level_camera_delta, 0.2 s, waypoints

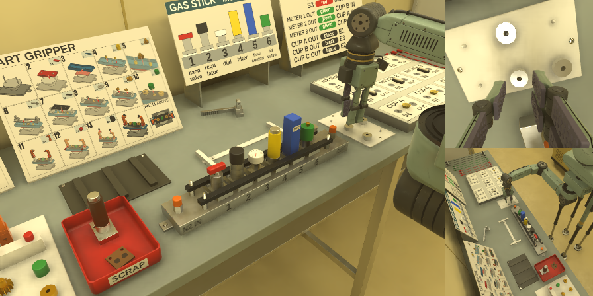R 327 469 865, 0 100 0, 34 0 -94, 31. Base. Camera 526, -2 55 84, 100 4 0

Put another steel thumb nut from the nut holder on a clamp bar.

R502502501500495500500 B500500500
